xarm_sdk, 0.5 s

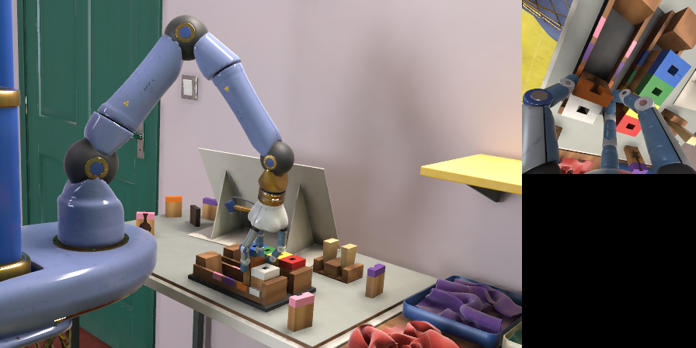R 367 -227 100, 9 19 -98, 100 0 9, 35, tips 0 -56 148, 8 7 148, -8 7 148. Base. Camera -635 -1109 574, 73 65 -20, 68 -74 6
arm.set_servo_cartesian([367.2, -227.0, 99.6, 174.9, -10.6, 90.9])
arm.set_gripper_position(212)
arm.move_thumb(0.0, -56.0, 148.4)
arm.move_index(7.7, 7.1, 147.8)
arm.move_middle(-8.2, 6.9, 148.1)
base.move(0.0, 0.0, 0.0)

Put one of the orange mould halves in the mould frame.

arm.set_servo_cartesian([367.8, -231.7, 89.9, 174.8, -10.6, 90.9])
arm.set_gripper_position(125)
arm.move_thumb(0.0, -41.7, 148.1)
arm.move_index(4.6, -1.6, 144.8)
arm.move_middle(-5.4, -1.6, 145.0)
base.move(0.0, -0.2, 0.0)
